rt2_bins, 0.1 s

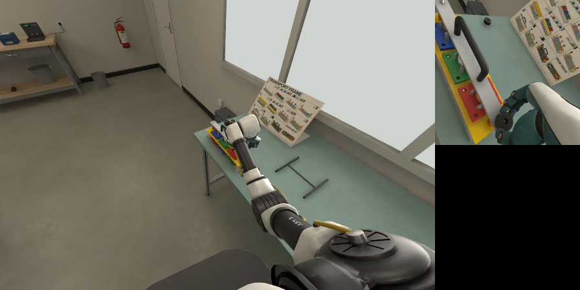R 537 -372 949, -13 17 -98, 62 -76 -21, 24, tips 16 27 124, 24 66 125, 6 66 125, -10 42 56, -22 42 51. Base. Head -22 45. Camera 68 -34 1558, 65 -26 -71, -37 -93 0

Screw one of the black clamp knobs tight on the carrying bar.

0 128 128 128 128 128 83 231 127 129 128 128 128 128 128 128 128 128 128 128 128 128 128 128 128 128 128 128
